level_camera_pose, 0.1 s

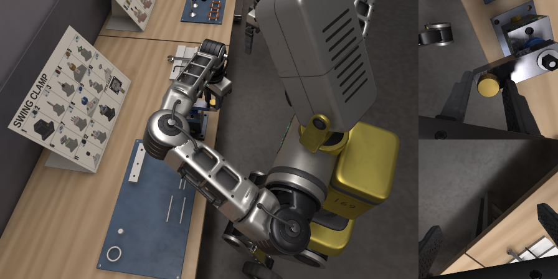R 150 664 765, 0 100 0, -65 0 -76, 110. L -5 742 570, 0 100 0, -73 0 69, 36. Base. Camera 898, -2 87 50, 100 2 0
R538666441500600500435500424110 L499686393500600500427500569036 B500500500

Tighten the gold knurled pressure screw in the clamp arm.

L499686393500600500426500567000
